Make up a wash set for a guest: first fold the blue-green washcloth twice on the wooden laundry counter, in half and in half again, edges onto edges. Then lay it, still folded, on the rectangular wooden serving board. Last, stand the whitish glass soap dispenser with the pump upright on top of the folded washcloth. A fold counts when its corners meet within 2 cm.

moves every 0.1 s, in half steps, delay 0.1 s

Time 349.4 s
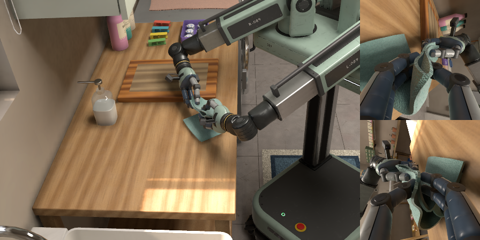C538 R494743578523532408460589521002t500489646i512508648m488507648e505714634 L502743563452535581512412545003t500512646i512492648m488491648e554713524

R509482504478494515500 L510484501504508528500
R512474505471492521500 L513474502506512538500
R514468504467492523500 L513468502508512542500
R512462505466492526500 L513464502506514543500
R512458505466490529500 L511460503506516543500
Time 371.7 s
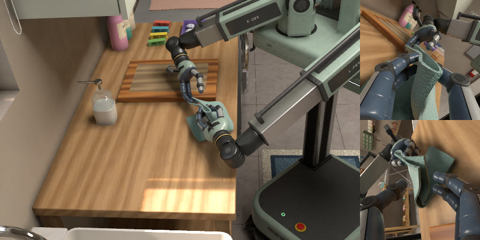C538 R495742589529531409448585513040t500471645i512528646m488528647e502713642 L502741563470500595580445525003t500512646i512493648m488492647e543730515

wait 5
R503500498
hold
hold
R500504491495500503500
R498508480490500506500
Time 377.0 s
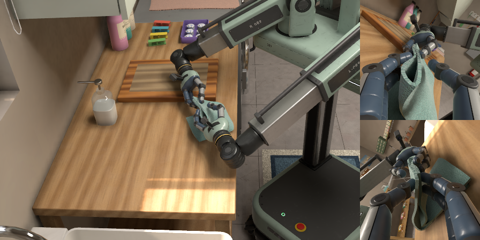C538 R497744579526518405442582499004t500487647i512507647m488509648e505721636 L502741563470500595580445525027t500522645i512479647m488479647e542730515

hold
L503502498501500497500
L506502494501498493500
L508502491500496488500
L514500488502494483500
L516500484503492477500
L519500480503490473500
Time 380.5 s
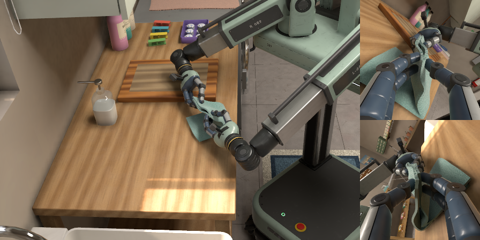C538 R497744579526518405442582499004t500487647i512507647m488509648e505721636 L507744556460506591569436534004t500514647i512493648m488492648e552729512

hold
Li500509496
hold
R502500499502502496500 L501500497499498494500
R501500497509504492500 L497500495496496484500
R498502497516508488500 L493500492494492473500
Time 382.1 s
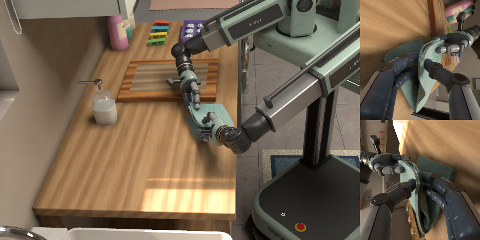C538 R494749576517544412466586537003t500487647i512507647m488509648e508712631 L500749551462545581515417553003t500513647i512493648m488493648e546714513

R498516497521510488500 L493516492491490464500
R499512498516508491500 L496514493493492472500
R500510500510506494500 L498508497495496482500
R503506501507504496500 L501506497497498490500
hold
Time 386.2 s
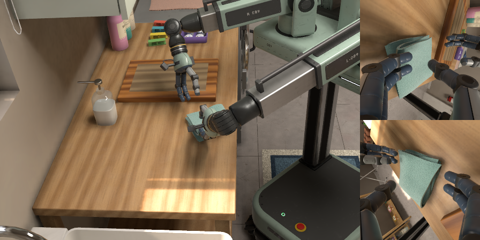C538 R491737583519578440450561562079t500451645i512547647m488547647e506686623 L500744550474560576486420559025t500522645i512480646m488480647e539702515

R530496471528478516500 L503520498499500498500
R532498468526480517500 L504520495
R534498467526480517500 L505520493
R536498466528480516500 L507518492
R537500465528480516500 L507516492
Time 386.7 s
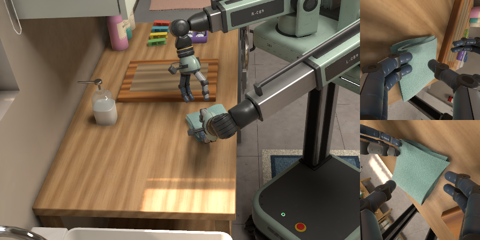C538 R497737577517590460434541563079t500451645i512547647m488548647e513680609 L500748550475561575486421559025t500522645i512480646m488480647e539705515

R537500465528480516500 L507512492
R536500466526480517500 L505508493
R534500467526478517500
R532498471528478516500 L504496495
R530498471528480516500 L505488497
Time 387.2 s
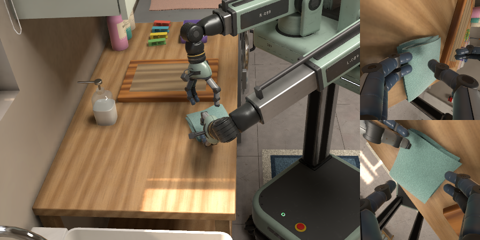C538 R504737570510598481421520558079t500451645i512547647m488548647e522677594 L501750548475561575486421559025t500522645i512480646m488480647e539706514

R527500475528480516500 L506476494
R524500477526480517500 L508468493
R518500483521484513500 L511464487502500503500
R514500488515488510500 L517464481503500505500
L523464471505500509500
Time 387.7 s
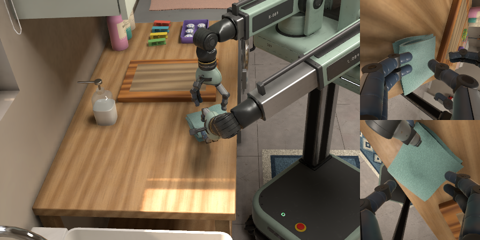C538 R508737566501600498413502549079t500451645i512547647m488548647e529676583 L502743546474560576486420559025t500522645i512480646m488480647e541702512

L527464466506500510500
L522474474505500509500
hold
hold
L503500498
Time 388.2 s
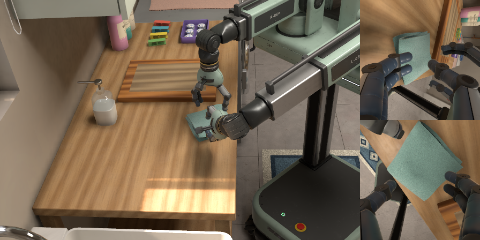C538 R508737566500600500412500548079t500451645i512547647m488548647e529676582 L505738542471557577490418557025t500522645i512480646m488480647e546699508

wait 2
R504510500t500505500i500495500m500495500 L507496489499508510500
R506522499 L512490477496514521500
R508534498i500495500m500495500 L516486468494518529500
R508540498t500505500i500495500m500495500 L520488466493520532500
R506542499t500501500i500499500m500499500 L522488469492520534500
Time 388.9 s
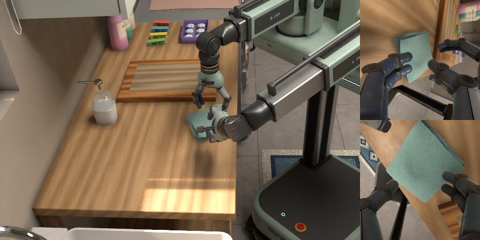C538 R509740566500600500412500548070t500456645i512543647m488543647e530679582 L507737538471555578504419559025t500522645i512480646m488480647e548698503

R506542499t500505500i500496500m500496500 L524490470493520536500
R504538500t500502500i500499500m500499500 L525490472491520537500
R504530500t500505500i500496500m500496500 L529492470492520539500
R504520500t500500501i500499500m500499500 L530492471493520541500
R504512500t500499500 L531492473494520538500
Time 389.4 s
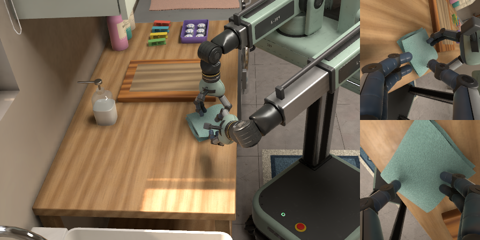C538 R509748566500600500412500548061t500461645i512539647m488539647e530685582 L512734532468552579533428560025t500522645i512480646m488480647e553698498

L524496482495514528500
R502504499 L515498489
R502502499
hold
hold
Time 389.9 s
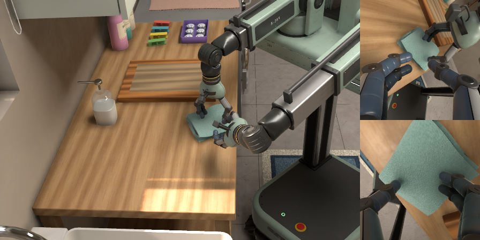C538 R509749566500600500412500548062t500459645i512539647m488539647e530685582 L515733529466549581548435559025t500522645i512480646m488480647e556699495

hold
R502504499503500501500
R502508499
R503510498
R503512498
R502512499
R503514501
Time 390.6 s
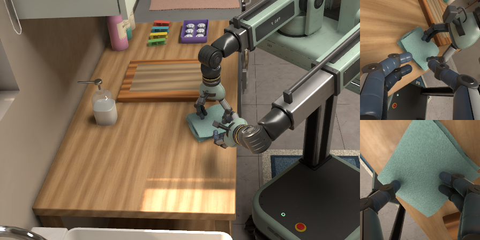C538 R509751566500600501412500548062t500459645i512539647m488539647e530687581 L515733529466549581548435559025t500522645i512480646m488480647e556699495

R503514501
R503512501
R503512501
R503514501t500501500i500501500
R502500499m500501500
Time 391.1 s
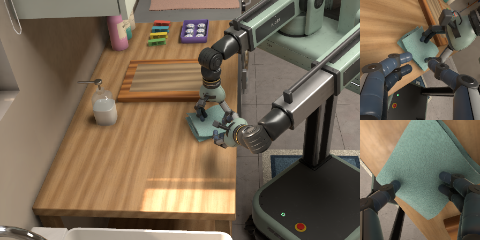C538 R509753566500600501412499548062t500459645i512538647m488538646e530688581 L515733529466549581548435559025t500522645i512480646m488480647e556699495

hold
hold
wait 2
Rt500501501
R503502501500498500500 L506500499499502505500t500510500i500490500m500490500
R500502500497490499500i500502500 L518500495497508518500t500519500i500481500m500481500
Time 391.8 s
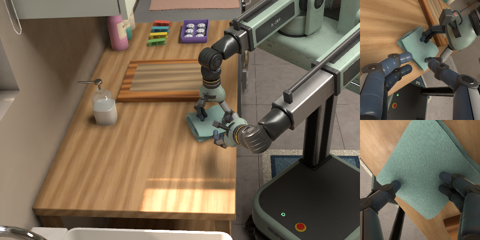C538 R509752566500600501412499548062t500460646i512539647m488539646e530688581 L515733529466549581548435559026t500522645i512479646m488479647e556699495

R497504499497480499500m500502501 L527498491495512531500
R492504498497468499500 L534500492492516539500
R489504497500460500500i500501500 L537502493492516542500i500496500
R486502496500456500500t500500499m500501500 L538504494493516543500t500501500m500499500
R485502497500452500500 L539506496493514543500
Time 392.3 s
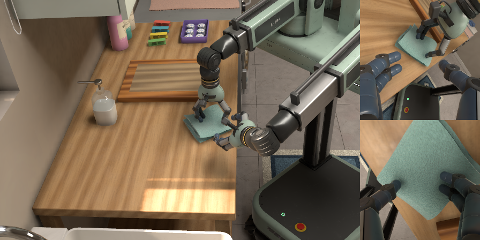C538 R508752566500600500405500531062t500460646i512540646m488539647e528688581 L520733528463544582567452556062t500540645i512461646m488461647e564701494

R484504496500452500500 L541508495492514542500
R484504496498450501500 L539506496490512543500
R484502496498450501500 L539508496490512543500
R486502496500452500500i500500501 L539510496490510543500
R489502497500454500500 L536510495490510543500
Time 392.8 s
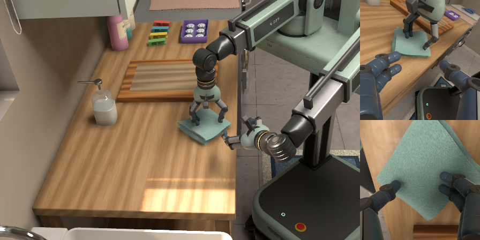C538 R504752565500600500400500497062t500460645i512540646m488539647e525688580 L528734527458537583583479552062t500540645i512461646m488461647e573705494

R495504499500460500500 L532510496491508537500
R499504498500472500500 L520506498493506525500
hold
L504502500
Rt500500501
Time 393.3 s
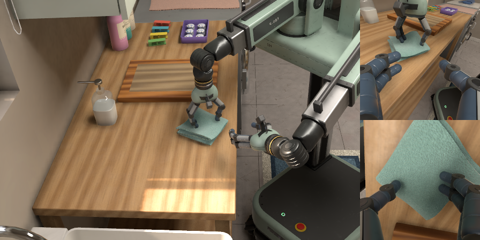C538 R503752565500600500403500476062t500460645i512539647m488539647e524688580 L532735527455533583588499548062t500540645i512461646m488461647e578708494

Ri500500499
L504502500501500502500
R502502499499490498500 L511504499498504513500
R502504499499478498500i500499500 L520508498496506525500
R502504499500458500500 L524512498490508535500
R503504498500440500500m500502500 L526516501489508541500
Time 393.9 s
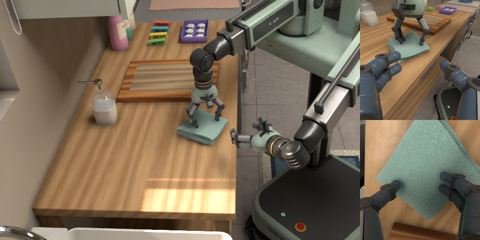C538 R502752565500600500405500469062t500460646i512539646m488539647e524688580 L534736526454530583588507546062t500540645i512461646m488461647e580710493

R504502500500422500500t500499500 L525520507488508544500
R504502500500410500500 L527524510488506544500
R504504500500402500500 L524528514486506545500
R503504498500398500500 L524530518485506543500
R503504498500396500500t500499499i500499501 L523532519485506543500
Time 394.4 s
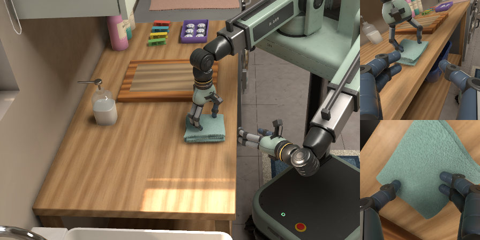C538 R503753565500600500438500422062t500460646i512539646m488539647e524688580 L538740528450522583583539540062t500540645i512461646m488461647e586718495

R502502499500396500500 L522534522485504543500
R502502499500396500500 L517534522485504543500
R503504501500396500500 L515534522484504544500
R504504500500396500500 L512532521483504542500
R504504500500396500500 L510532522481502543500
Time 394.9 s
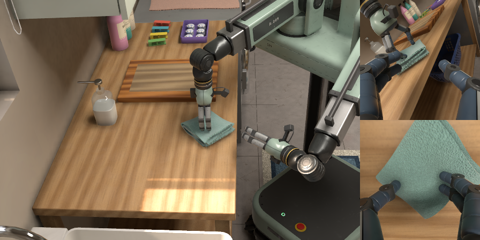C538 R502753565500600499507499400063t500459645i512539647m488539647e524688580 L542746533446515583568567532062t500540645i512461646m488461647e590726500

R503502498500398500500i500499500 L508532523481502543500
R503502498500404500500t500500501 L507534521481502543500
R504502500500414500500 L507534521480502541500
R504504500501426502500m500501500 L507534521480502541500
R508504498501436502500 L507530521479502540500
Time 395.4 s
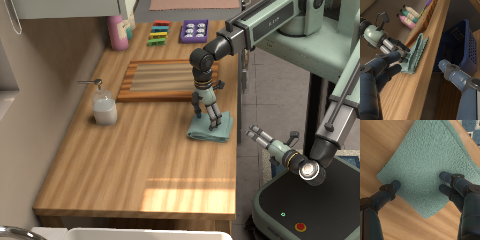C538 R503752565501600499568499427062t500460646i512539647m488539647e524688580 L543753537444509582544588520062t500540645i512461646m488461647e592734504

R512504493501444502500i500499499 L506528519479502540500
R519502489500448500500i500500499 L503522517479502540500
R526502485500450500500 L502520515478502538500
R532502484500450500500 L499516514480502537500
R537502484500452500500t500501500 L498514513480502534500
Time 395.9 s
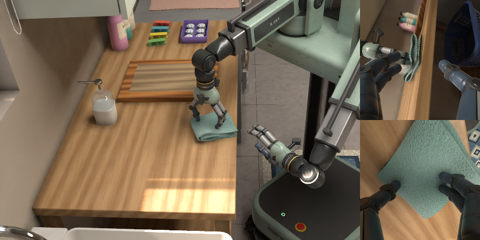C538 R505752563500600499591500459062t500459646i512538646m488539646e527688579 L543758541443506582517598505062t500540645i512461646m488461647e592740507

R538504485500458500500i500501501 L499510510484502525500
R538504485500466500500
R534502487500478500500
R529502490500486500500m500502501
R520502495t500501499i500502500
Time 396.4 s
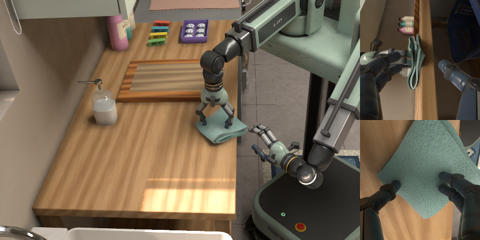C538 R512752560500600500599500483062t500460646i512538647m488539646e532688577 L543759543443505582503600496062t500540645i512461646m488461647e592741508

hold
hold
hold
hold
R503492498 L503498501494498501500t500503500i500496500m500496500
R503478498501502502500i500502501 L501496502488498500500t500505500i500495500m500495500
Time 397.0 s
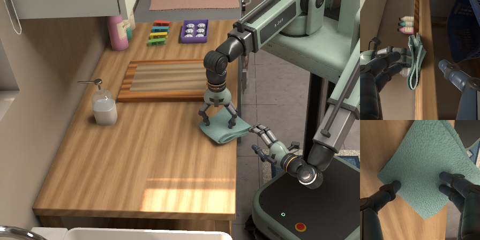C538 R513752560500600500599499485062t500460645i512539646m488539647e533688577 L543759543443505582503600496062t500540645i512461646m488461647e592741508

R501458502501510502500 L499496503481498499500
R497446506501520502500i500501500 L499494505477500497500
R489438513500530500500i500499499m500499499 L496494509471502498500
R483440519500538500500 L492492514464504497500
R476444527500544500500t500500501i500499500 L487492517460506498500
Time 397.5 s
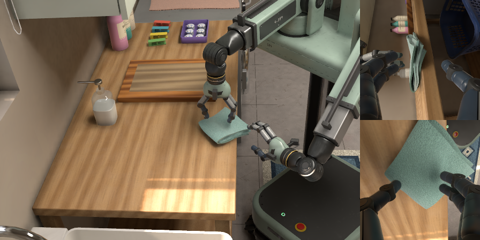C538 R512741561500600500595500470062t500460645i512539646m488539647e532679578 L541758545443520580504597478071t500545645i512457646m488457647e592732511

R472450532500548500500 L484490521455506498500
R470460536500550500500 L479492528454508496500
R470468536502550499500 L475492533454508496500
R471474535500550500500 L472494536458508494500
R473480534500546500500 L474494535462508494500
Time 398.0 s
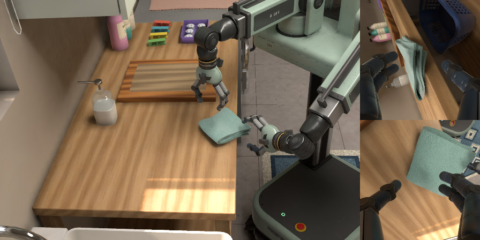C538 R506733568500600500581500441062t500460646i512539647m488539646e527673584 L537757549448545573505587450071t500545645i512457646m488456647e587717520

R478486531501542502500 L478496531472508495500
R483490526501538502500 L484496525479506496500
R489494520503532501500 L489498518485504497500
R490498515500528500500 L494500513
R496500509500518500500
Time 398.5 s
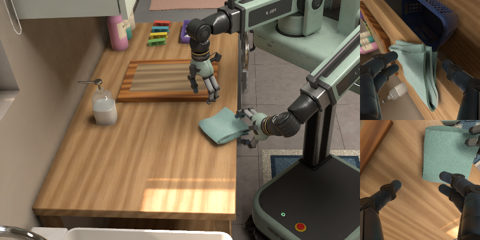C538 R501731574500600500561500421062t500460646i512539647m488539646e524671588 L533756555453559566505576435071t500545645i512457646m488456647e582710528

L499502503
L501502502498500501500
hold
hold
hold
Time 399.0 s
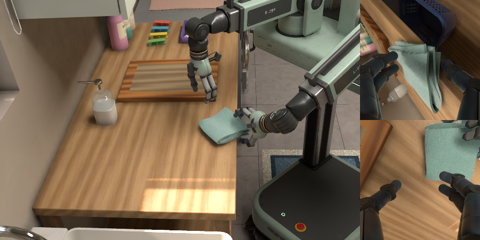C538 R500730575500600500556500417062t500460646i512539647m488539646e523671588 L532756556453560565505575434071t500545645i512457646m488456647e582710529

R499498507497506495500 Lt500495500i500505500m500505500
R494496517492514491500 L503502498501502497500
R488494528487522485500 Lt500495500i500505500m500505500
R486494536484528479500 Lt500495500i500505500m500505500
R484494541482532476500 Lt500495500i500505500m500505500
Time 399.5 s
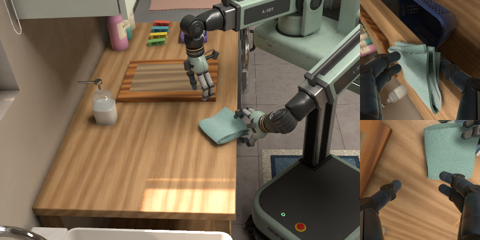C538 R499730578507599493547491412062t500460646i512539647m488539646e518670594 L532757556454561565505575434060t500539646i512462646m488462647e581710528

R484494544481536474500 Lt500495500i500505500m500505500
R482494545478536473500 L503500501t500495500i500505500m500505500
R482494545478536473500 Lt500495500i500505500m500505500
R485494546478536473500 Lt500495500i500505500m500505500
R485494546481536474500 Lt500495500i500505500m500506500
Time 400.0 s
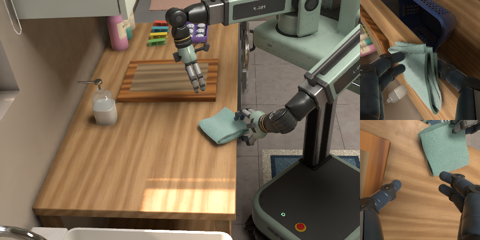C538 R495728587522594474519470407062t500460646i512539647m488539646e508672610 L532756556454561565505575434045t500532646i512469647m488469647e581710528

R486494545481536474500 Lt500495500i500505500m500506500
R485494546479536475500 L502498499t500495500i500505500m500506500
R487494546478536473500 Lt500495500i500505500m500506500
R487494546478536473500 Lt500495500i500505500m500506500
R489494545480536472500 L504498500t500495500i500505500m500506500
